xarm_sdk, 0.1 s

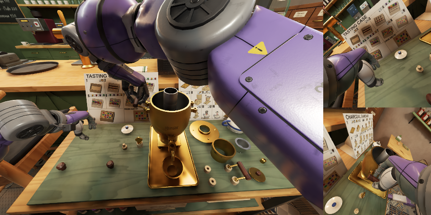R 546 35 257, 0 4 -100, -10 -99 -4, 14, tips 15 33 124, 23 62 125, 6 62 125, -10 43 56. L 531 245 128, 9 -1 -100, -99 9 -9, 37, tips 15 -21 124, 24 -73 125, 6 -72 125, -10 -40 66. Base. Head -8 37. Camera 196 -12 478, 79 -11 -60, -14 -99 0
right.set_servo_cartesian([546.4, 35.3, 256.7, -177.7, 0.3, -5.9])
right.set_gripper_position(122)
right.move_thumb(14.5, 33.1, 124.4)
right.move_index(23.4, 61.8, 125.2)
right.move_middle(5.5, 61.9, 125.0)
right.move_ring(-10.0, 42.9, 55.7)
left.set_servo_cartesian([530.8, 244.5, 127.7, -174.8, -0.1, -94.9])
left.set_gripper_position(325)
left.move_thumb(14.8, -21.1, 124.0)
left.move_index(23.5, -73.1, 125.4)
left.move_middle(6.5, -72.4, 125.4)
left.move_ring(-9.9, -40.5, 66.0)
base.move(0.0, 0.0, 0.0)
head.move(-8.0, 37.1)

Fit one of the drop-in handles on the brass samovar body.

right.set_servo_cartesian([546.6, 35.0, 256.8, -177.7, 0.3, -5.9])
right.set_gripper_position(151)
right.move_thumb(14.5, 31.6, 124.5)
right.move_index(23.5, 64.6, 125.3)
right.move_middle(5.5, 64.7, 125.0)
right.move_ring(-10.0, 42.5, 56.0)
left.set_servo_cartesian([530.8, 244.5, 127.8, -174.8, -0.1, -94.9])
left.set_gripper_position(326)
left.move_thumb(14.6, -21.0, 124.0)
left.move_index(24.0, -73.7, 125.4)
left.move_ring(-9.9, -40.5, 65.9)
